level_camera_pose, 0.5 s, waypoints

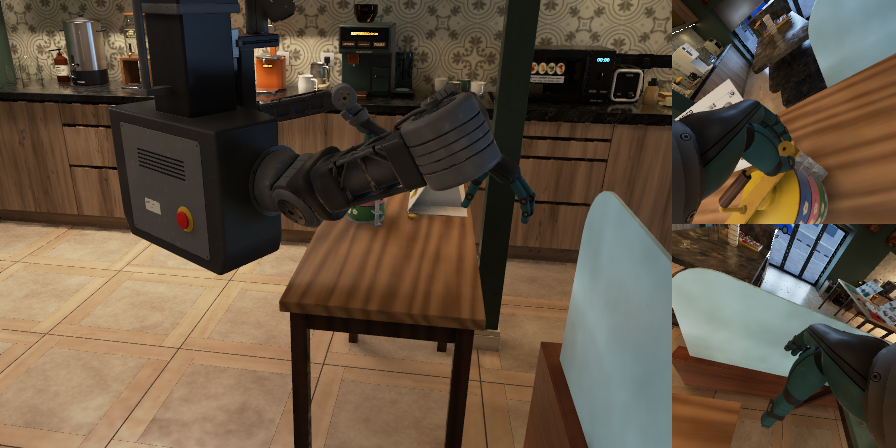R 315 385 1034, 5 99 14, 90 1 -43, 96, tips 15 -12 123, 21 106 124, 4 106 125, -13 107 122. L 125 462 1604, -1 100 1, -100 -1 -3, 20, tips 16 -30 124, 24 -66 125, 6 -65 125, -10 -41 58. Base. Camera 1438, 0 38 93, 100 0 0
R579596508505599514590501457096t500500500i500500500m500500500r500500500 L531616651499600501400499497020t500500500i500500500m500500500r500500500 B500500500

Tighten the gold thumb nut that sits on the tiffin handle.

L532616651499600500424500565006t501491497i499505499m500505498r500499499
